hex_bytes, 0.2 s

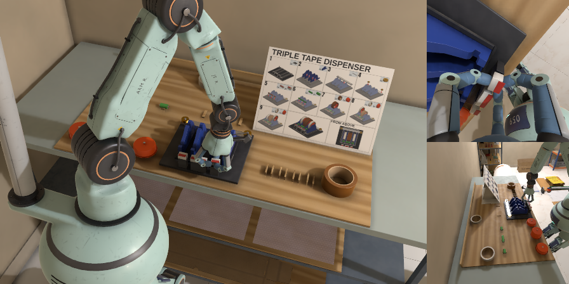R 33 969 905, -10 99 4, -29 1 -96, 15, tips 0 -19 131, 10 7 130, -13 8 130. Base. Camera 1035, 2 69 72, 100 -3 0

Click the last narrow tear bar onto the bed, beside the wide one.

800800800800800800FF78008008008008008007F780A80D800800800
